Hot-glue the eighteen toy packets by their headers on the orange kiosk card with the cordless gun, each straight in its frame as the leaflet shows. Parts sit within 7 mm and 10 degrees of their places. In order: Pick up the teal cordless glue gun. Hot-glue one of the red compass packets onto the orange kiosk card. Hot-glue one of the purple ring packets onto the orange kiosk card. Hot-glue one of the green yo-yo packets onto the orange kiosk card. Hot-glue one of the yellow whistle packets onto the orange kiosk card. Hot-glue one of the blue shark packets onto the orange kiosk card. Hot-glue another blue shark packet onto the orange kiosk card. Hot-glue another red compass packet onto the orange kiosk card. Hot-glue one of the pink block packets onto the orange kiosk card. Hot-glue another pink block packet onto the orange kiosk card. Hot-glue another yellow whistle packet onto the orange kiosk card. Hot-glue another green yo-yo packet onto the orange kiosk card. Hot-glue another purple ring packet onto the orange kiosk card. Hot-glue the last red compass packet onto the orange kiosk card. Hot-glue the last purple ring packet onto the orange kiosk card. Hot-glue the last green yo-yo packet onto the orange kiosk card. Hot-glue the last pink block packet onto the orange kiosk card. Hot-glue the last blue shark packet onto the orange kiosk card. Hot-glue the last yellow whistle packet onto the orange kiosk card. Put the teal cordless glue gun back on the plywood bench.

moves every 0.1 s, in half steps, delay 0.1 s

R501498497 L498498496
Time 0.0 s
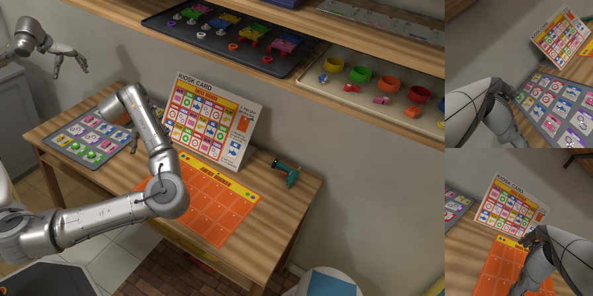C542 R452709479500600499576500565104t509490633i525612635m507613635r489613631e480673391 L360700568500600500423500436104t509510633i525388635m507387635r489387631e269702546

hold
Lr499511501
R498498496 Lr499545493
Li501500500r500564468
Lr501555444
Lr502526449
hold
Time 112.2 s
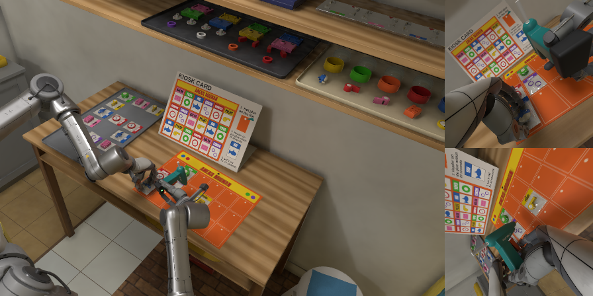C542 R470733453425496567527590535045t514524637i526606637m508564628r486564626e490740325 L449756473500600501442501418042t514479634i526421636m507421636r489454560e363678500

Lt498486497
Lt498486497
L497502499t498486497
L496510500t498486497
L496518500t498486497
L496516500t498486497
L496512500t498486497
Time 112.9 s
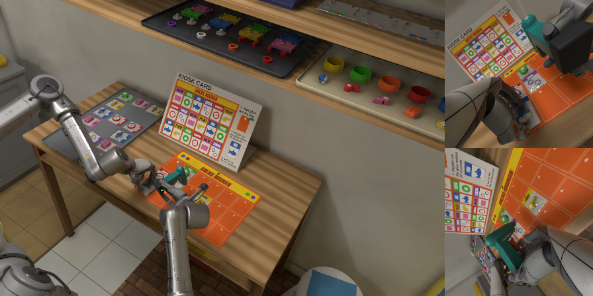C542 R470733453425496567527590535045t514524637i526606637m508564628r486564626e490740325 L449758473500600500442501418042t514479634i526421636m507421636r489454560e363680500

L496508502t498486497
L497506499t498486497
L497502499t498485497m500506498
Lt498485497
Lt498485497
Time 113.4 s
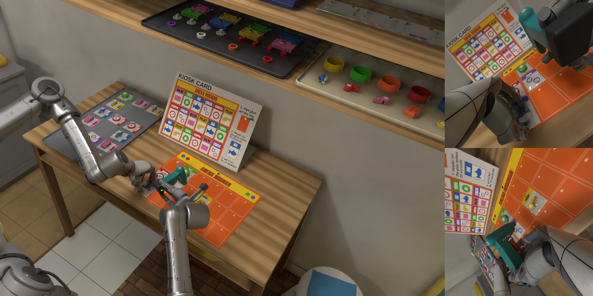C542 R470733453425496567527590535045t514524637i526606637m508564628r486564626e490740325 L448760473501600501442501418041t514479634i526421636m507421635r489454560e363681500

Lt498485498
R504496498 Lt499490499i499505499m500504499
R522498491 L497502499t500498500i500501500m500501500
R546498484 Lt500501500i500499500m500499500
R565498478
R575496476 Lt500501500i500499500m500499500
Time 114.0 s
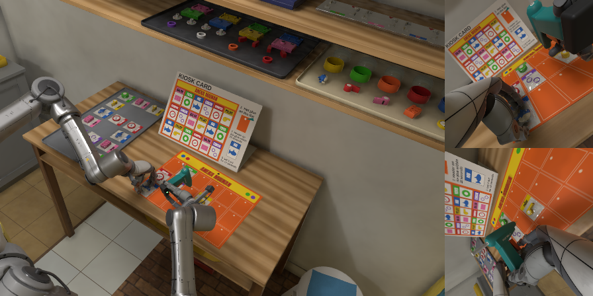C542 R476733451425496567527590535045t514524637i526606637m508564628r486564626e491739323 L448760473500600501442501418044t513480634i526420636m507420635r489454560e363681500

R583496474 L496500500i500499500m500499500
R587500472 L496494500t499503500i500495500m500496500
R583506474 L497478499t499504500i500492500m500495500r500502504e498480501
R568514479 L498456501i500494500r500503507
R538526487 L494432505500502500500t500501500i500498500r500503507
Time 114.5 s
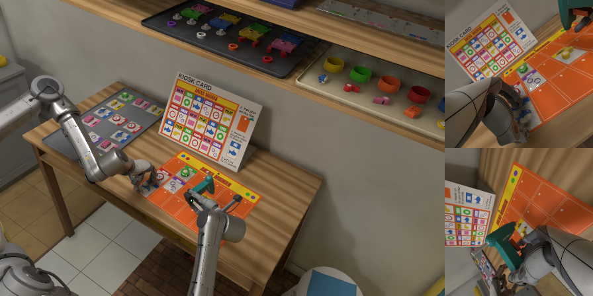C542 R498734444425496566526590535045t514524637i526606637m508564628r486564626e494734319 L448758473500600501442501418053t513484634i526414636m507415635r489455562e363680500

R515530495 L486426516500510500500r500501506
R501520497 L472438539500522500500r500500504
L462462557500534500500i500501500e411468523
L456480567500538500500r500500502
L456490569500540500500
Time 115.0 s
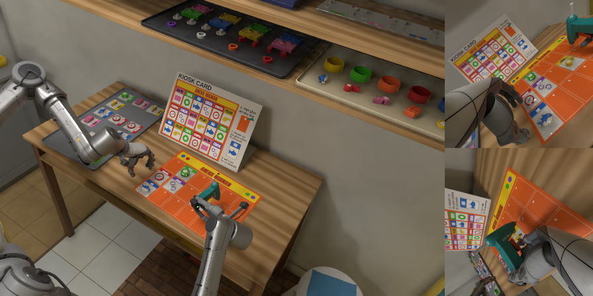C542 R502739443425496566527590535045t514524637i526606637m508564628r486564626e493735319 L443744482500600501429501430054t513484634i526414636m507414635r489457570e350670504

L459496570500540500500
L459496570499538498500
L458500568497538499500e425488502
L458500568497538499500e440480497
L460498567500538500500
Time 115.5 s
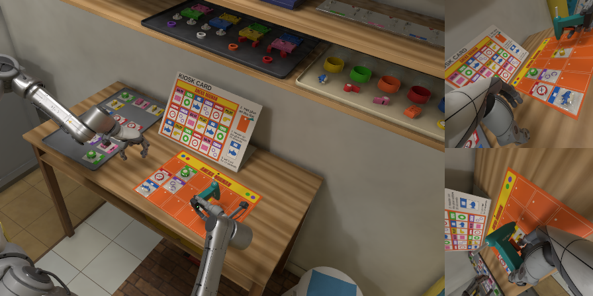C542 R502739443425496567527590535045t514524637i526606637m508564628r486564626e493735319 L433744499500600500409500458054t513484634i526414636m507414635r489457571e327667507

L459498570500538500500
L459498570500538500500
L461498569500538500500
L462498571502538499500
L464498570502538499500
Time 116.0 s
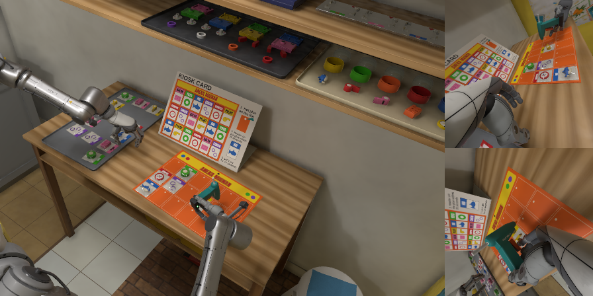C542 R501739443425496567527590535045t514524637i526606637m508564628r486564626e493735319 L424744517500600500400500491054t513484634i526414636m507414635r489457571e317659505

L460498567501540502500
L458498564499540503500
L458498564498540501500
L460500563500540500500
L460504563501540502500
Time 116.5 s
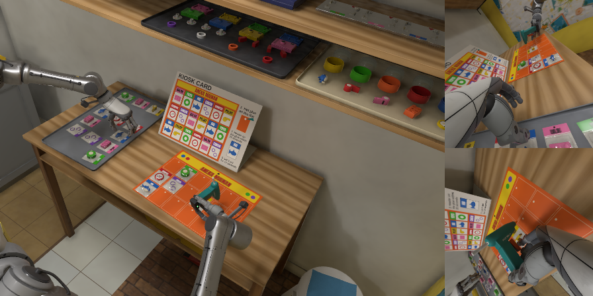C542 R501739443425496567527590535045t514524637i526606637m508564628r486564626e493735319 L414743535501600500403501525054t513484634i526414636m507414635r489457571e315666506

R499498498 L464510558501536502500e544542511
L475520544498528501500
L485524528500518500500
L490518512501510502500
hold
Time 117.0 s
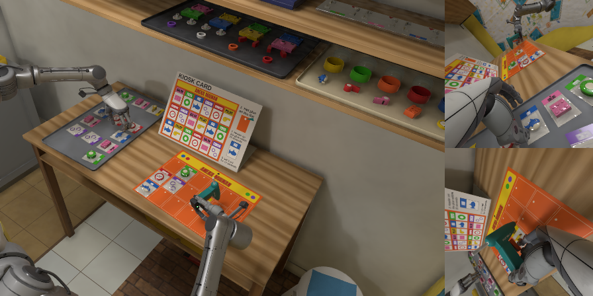C542 R502739443425496567527590535045t514524637i526606637m508564628r486564626e493735319 L408748547502600500412502548054t513484634i526414636m507414635r489457571e321676508

L496498497501500502500
hold
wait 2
L501498497
R501496497
L501498497
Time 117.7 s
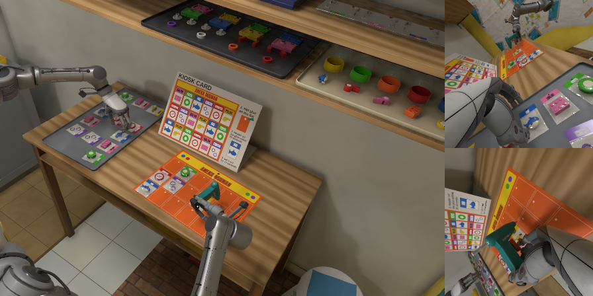C542 R502739443425496567527590535045t514524637i526606637m508564628r486564626e493735319 L408748547501600500413501549054t513484634i526414636m507414635r489457571e322677508

hold
hold
R498506496499502498500 L494524501
R496514493497502499500 L490548503
R496518493497502499500 L491556500
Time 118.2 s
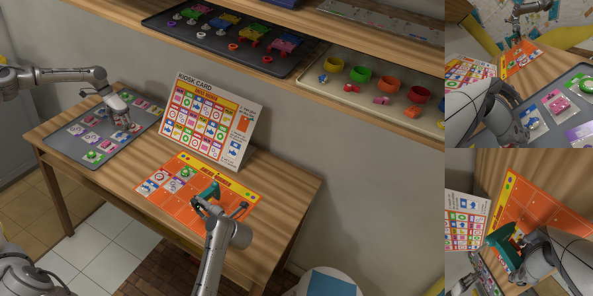C542 R502740442426497567527590535045t514524637i526606637m508564628r486564626e493735319 L408750547501600500413501549054t513484634i526414636m507414635r489457571e322678508

R498514496 L495544498
L497524499
Le514504502
hold
hold
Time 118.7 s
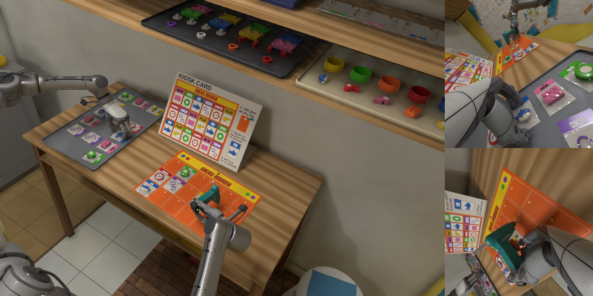C542 R502743442426498568528590533045t514524637i526606637m508564628r486564626e492736318 L407759548501600500413501549054t513484634i526414636m507414635r489457571e323683508

Rt504522495i499509497 L498498496
Rt506534491i500501500
Rt508541488i501481503
Rt508541489i504479504
Ri503479503
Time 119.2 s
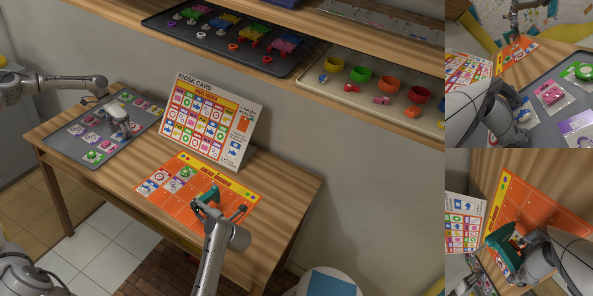C542 R502743442426498568528590533044t514523637i527604637m508563628r486563626e492735318 L407759548501600500413501549054t513484634i526414636m507414635r489457571e323682508

Ri500479500
Ri499479499
Rt508541489i499479498
Ri497480497
hold
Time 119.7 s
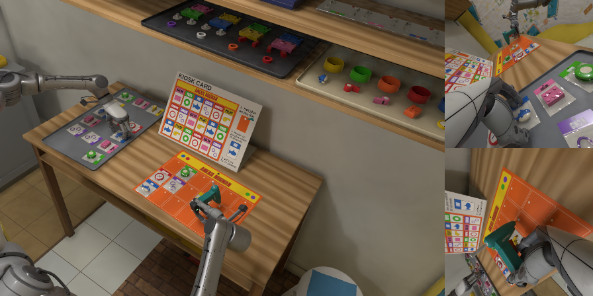C542 R502743442426498568528590533031t514522637i530577640m509562628r486563626e492735318 L407759548501600500413501549054t513484634i526414636m507414635r489457571e323682508

hold
Lt500498500i500502500m500502500
L499500498t501495500i500506500m500505500
Lt501492500m500508500
L498496496t501496500i500506500m500505500
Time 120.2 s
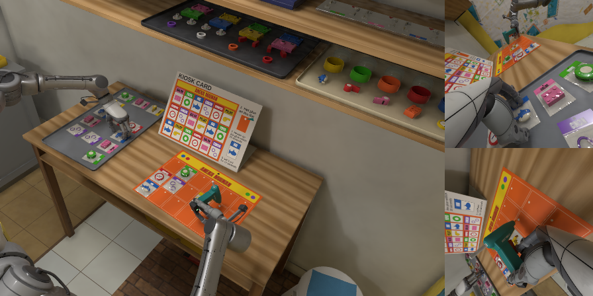C542 R502743442426498568528590533031t514522637i529575640m509562627r486563626e492735318 L407759548501600500413501549047t513481634i526418636m507417635r489457571e323682508

L498484496t500501500i500506500m500505500
L496472497t500496499i499503499m500502499r500500499
L497454499t501489498i499504499m500503499r500500497
L496440497t502482497i499504499m500504498
L499440498t501484497i499506499r500500497
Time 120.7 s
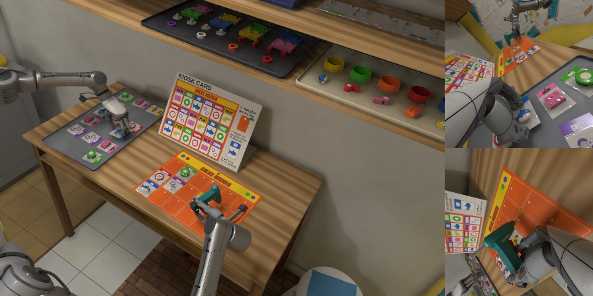C542 R502743442426498568528590533031t514522637i529575640m509562627r486563626e492735318 L407753548501600500413501549043t514479634i526421635m507420635r489457570e322680508

L499450498t501485498i499508499m500507499r500500497
L499470498t501486498r500500497e511486499
L499486498t501486497m499508498r500500497
Lt501486498r500499497
Lt501486497r500499497
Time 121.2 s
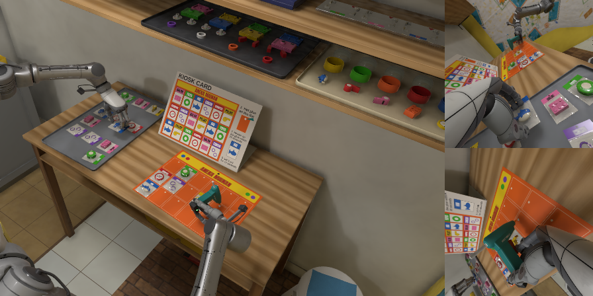C542 R502743442426498568528590533031t514522637i529575640m509562627r486563626e492736318 L407745547501600500413500549041t514479634i526421636m507421635r489457565e321675508

Rt505526495i501508501 Lt501485497m500507498r500499497
Rt506534492i502516500 Lt501485497m500506498
Rt508541489i499520499 Lt501485497r500499498
Rt508544487i494518498 Lt500485497
Rt508544487i493518497 Lt500485497r500498499
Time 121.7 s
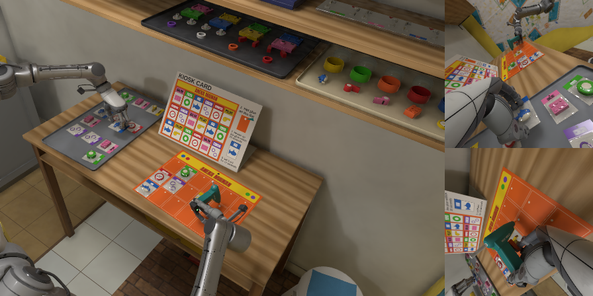C542 R502743442426498568528590533039t514522637i529592639m509562628r486563626e492736318 L407745547501600500413501549042t514479634i526421636m507421635r489455561e321675508

Rt509544486i495517496 Lt500485497
Rt509544486i502513497 Lt500485497
Rt509545485i504506499 Lt500485497
Lt500485497
Lt500485497
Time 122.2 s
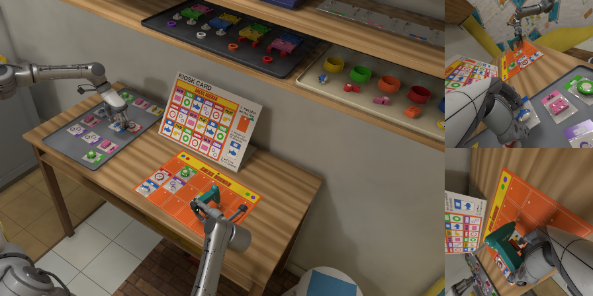C542 R502743442426498568528590533046t514524637i528609636m508564628r486564626e492736318 L407745547501600500413501549042t514479634i526421636m507421635r489453560e321675508

Lt500485497
Lt500485497
Lt500485497
R499494498 L500496496t500485497
R499474498 L514494484500494500500t500485497
R503452492 L530492471500488500500t500485497
R522444473500500500500 L552494452500480500500t499485497
R545454452 L568496434500474500500t499485497e514476497
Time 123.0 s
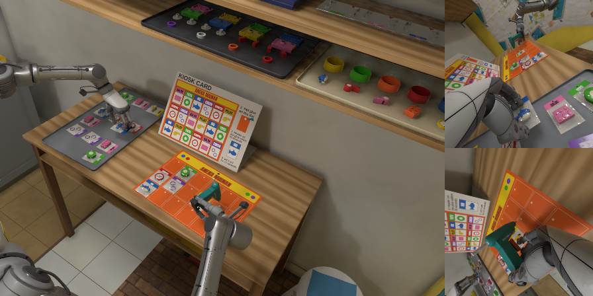C542 R502737441426498568528590533046t514524637i528609636m508564628r486564626e493734318 L411744544500600500410500544042t514479634i526421636m507421635r489453560e321674508

R562474437 L584496422502468499500t499485497e527462495
R570490431 L588494417502466499500t499485497e539456494
R572500430 L590496417501466497500t499485497e552456492
R574502429 L589498419501466497500t499485497e567450486
R569502432 L589502424501466497500t499485497e586442479
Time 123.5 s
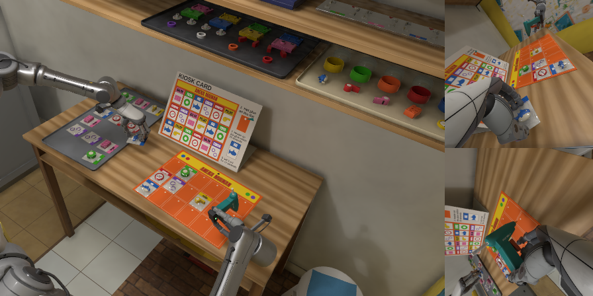C542 R519733425426497568527590533046t514524637i528609636m508564628r486564626e495727311 L432744524500600500401500517042t514479634i526421636m507421635r489453561e328664506

R566500435 L588500426501466497500t499485497e601436469
R555498445 L588498422501466497500t499485497e603444464
R542496459 L586498418501466497500t499485497e589480473
R521494476 L586498417499466498500t499485497
L585498419501466497500t499485497
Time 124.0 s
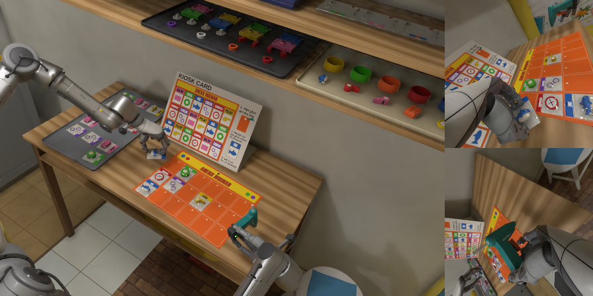C542 R534734410426497568527590533046t514524637i528609636m508564628r486564626e496723308 L455744505500600500401500487041t514479634i526421636m507421635r489453561e350651499

L586498418501466497500t499485497
L590498417501466497500t499485497e596532469
L590498417501466497500t498486497i500507498e606518453
R497498499 L590498417502466499500t498486497
L587498416502466499500t498485497
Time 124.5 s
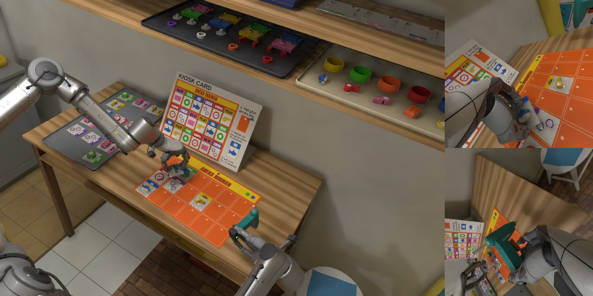C542 R534734410426497568527590533046t514524637i528609636m508564628r486564626e496723308 L478744484500600500409500458042t514479634i526421635m507421635r489453561e371657492

L587496416502466499500t498485497
L586496418502466499500t498485497i499507499e607520410
L586496421502466499500t498485497e607520397
L586496423502464499500t498485497
L587500425502466499500t498485497
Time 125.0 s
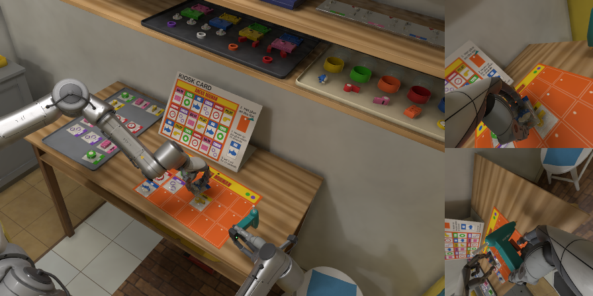C542 R534734410426497568527590533046t514524637i528609636m508564628r486564626e496723308 L500744463500600500426500433042t514479634i526421635m507421635r489453561e396661472

L578522432502470499500t498485497
L561544443501476497500t498485497
L534556465503486496500t498485497e540586433
L511552486504494498500t498485497e517578471
L496532500502498499500t498485497
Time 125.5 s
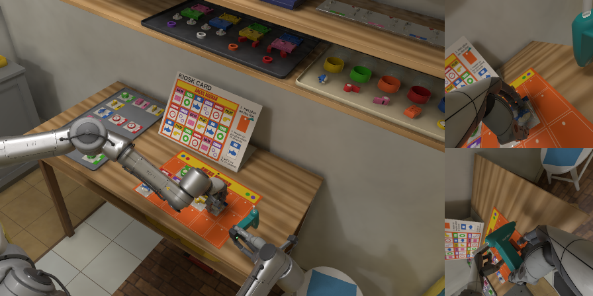C542 R534734410426497568527590533046t514524637i528609636m508564628r486564626e496723308 L516753449500600500442500419042t514479634i526421635m507421635r489453561e414677447

L494512501t498485497
Lt498485497
L497498499t498485497
Lt498485497
Lt498485497
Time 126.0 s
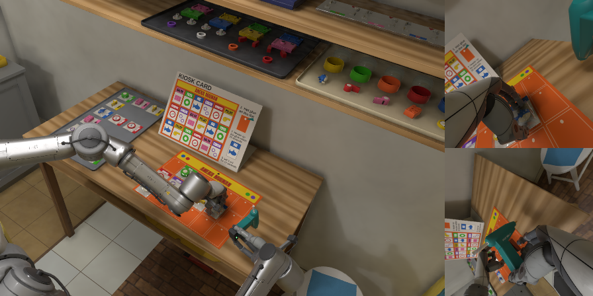C542 R534734410426497568527590533046t514524637i528609636m508564628r486564626e496723308 L516756449500600501442500419042t514479634i526421635m507421635r489453561e414682447

Lt498485497
Lt498485497
R496496500 L494496501t498485497
L492496502t498485497
R496496500 Lt498485497
Lt497485497
Lt497485497
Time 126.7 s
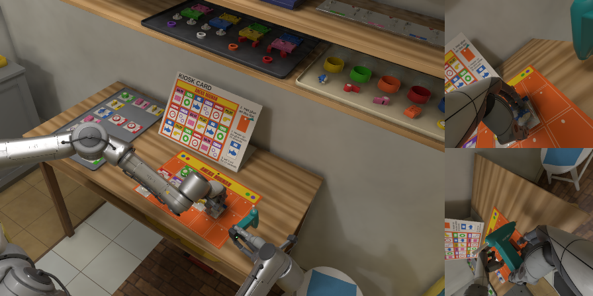C542 R534734410426497568527590533046t514524637i528609636m508564628r486564626e496723308 L516756450500600501442501419042t514479634i526421635m507421635r489453561e414682448

Lt497485497
L496502500t497485497
L493510504t497485497e502526499
R496496502 L493514504t497485497e502532499
L494514501499498498500t497485497e499530498
L496508500t497485497e500522496
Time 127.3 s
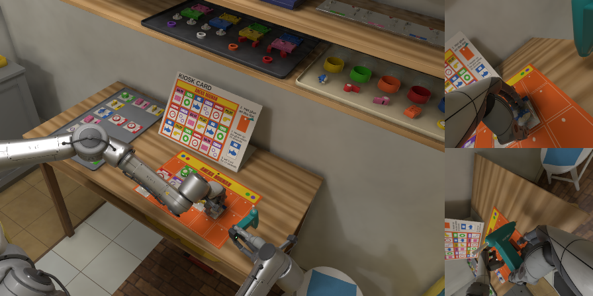C542 R534734410426497568527590533046t514524637i528609636m508564628r486564626e496723308 L515758450500600500442500419042t514479634i526421635m507421635r489453561e414685449

L495508498t497485497
Lt497485497
Lt497485497
L496498500t497485497
Lt497485497
Lt497485497
Lt498493499i500503500m500503500
L496500500t500499500i500501500m500501500
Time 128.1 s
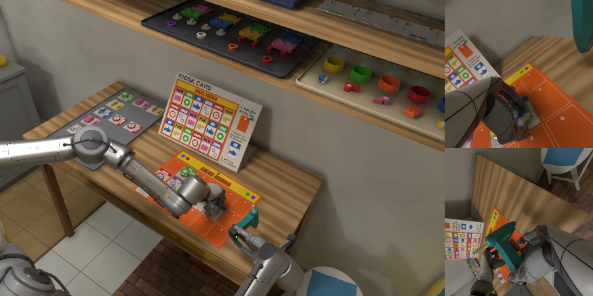C542 R534733410426497568527590533046t514524637i528609636m508564628r486564626e496723308 L515760450501600500443501418042t514479634i526421635m507421635r489453561e413687449

Lt500501500i500499500m500499500
L496498500
Lt500501500i500499500m500499500
L496496500t500501500i500499500m500499500
L495486498t499504500i500496500m500495500
L493468499m500496500
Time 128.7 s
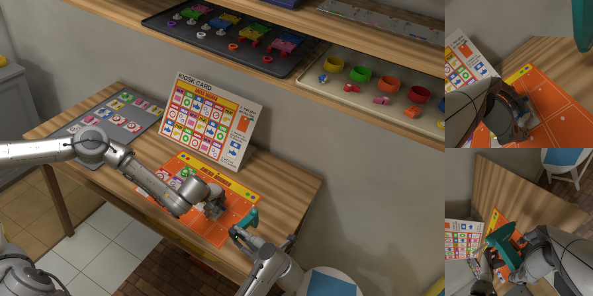C542 R534734411426497568527590533046t514524637i528609636m508564628r486564626e496723308 L515760450501600500443501418046t513481634i526419635m507419635r489453561e413687449

R485494501 L489446501500502500500i500496500r500501503
R462492505500498500500 L480426505500506500500t500501500m500499500r500501506
R441488512500496500500 L460428518500516500500
R423486516502494499500 L428450539501528502500r500501506e439444596
R412486520502492499500 L404478553499538503500r500502505e415456617
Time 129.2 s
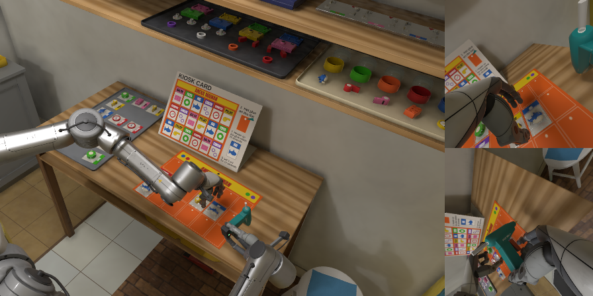C542 R526732412425497566526591533046t514524637i528609636m508564628r486564626e495724305 L510746452501600501437501423054t513485634i526414635m507415635r489455566e409678457

R408486522500490500500 L394490556498540501500r500502504e402470617
R410486521500492500500 L392496557498542501500e397478606
R414488521500492500500 L392498557499542503500r500500501
R424490518500492500500 L395498558499542503500
R437490516502494499500 L396498557496542502500
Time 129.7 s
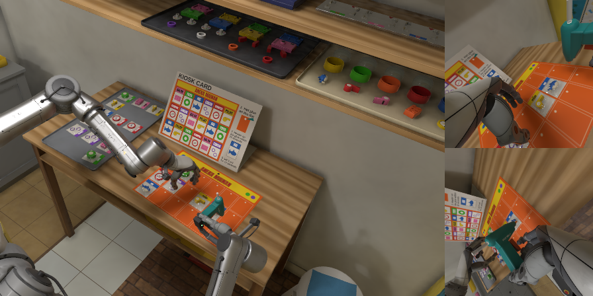C542 R504730418421498561524591535046t514524637i528609636m508564628r486564626e493726301 L484744467501600502413502450054t513485634i526414635m507415635r489457571e384668486

R455492509502496499500 L394502556496542502500e383486561
L391502555498542501500
L391500555499542503500
L391498559499542503500
L391498559498540501500e398462516
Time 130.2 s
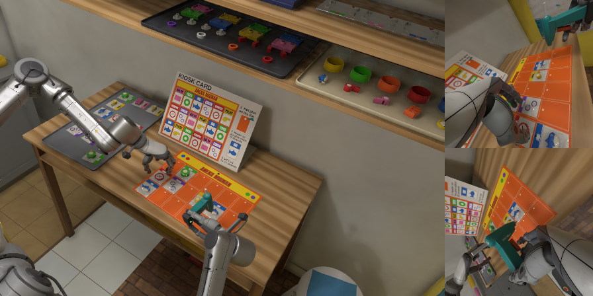C542 R496729419419497559523590536046t514524637i528609636m508564628r486564626e492727300 L458744481501600501401501485054t513485634i526414635m507415635r489456571e354665502

L392498557498540501500
R496496500 L396500555498540501500
L401502557499540503500
L403502560499540503500
L400500559501540502500
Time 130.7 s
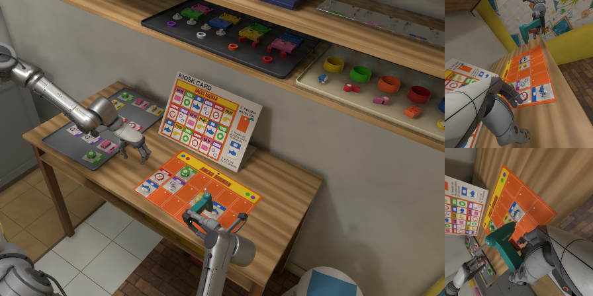C542 R496729420419497559523590536046t514524637i528609636m508564628r486564626e492727301 L433744496501600501402501520054t513485634i526414635m507415635r489456571e331654503

L396500557498542501500
L397500554498540501500
L409500546498536501500e445538503
L430498535499528503500
L454498523499518503500
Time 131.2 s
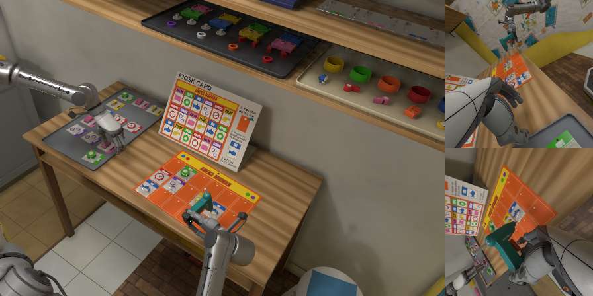C542 R496729420419498559523590536046t514524637i528609636m508564628r486564626e492727301 L409744509502600500414501551054t513485634i526414635m507415635r489456571e310662504

hold
L490500503
hold
hold
L499498498500502500500
hold
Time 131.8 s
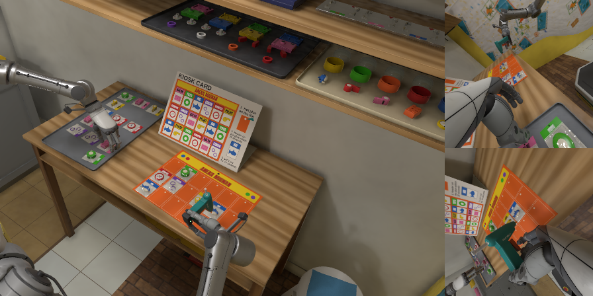C542 R496729420419497559523590536046t514524637i528609636m508564628r486564626e492727301 L405744511501600500417501555054t513485634i526414635m507415635r489456571e307663504

R499498498
hold
R499498498
R499498498
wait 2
B501505497
B503515491
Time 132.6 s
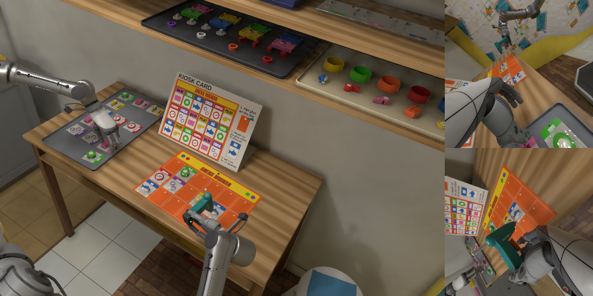C542 R496729420419497559523590536046t514524637i528609636m508564628r486564626e492727301 L405744511501600500417501556054t513485634i526414635m507415635r489456571e307663504

L496500502 B505528484
B508540478
B510550472
B512558467
B513563464
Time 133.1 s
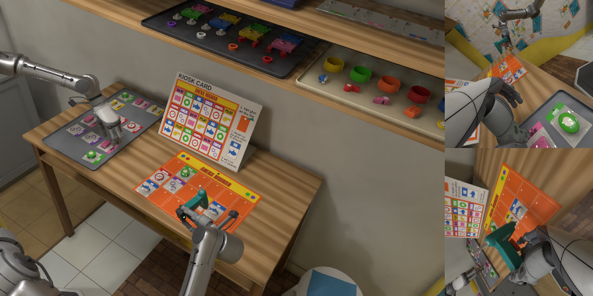C542 R490729424424497565526590534046t514524637i528609636m508564628r486564626e480727305 L405744523501600500422501562054t513485634i526414635m507415635r489456571e307664520

B515566462
B515567461
B515566462
B513562464
B512556468
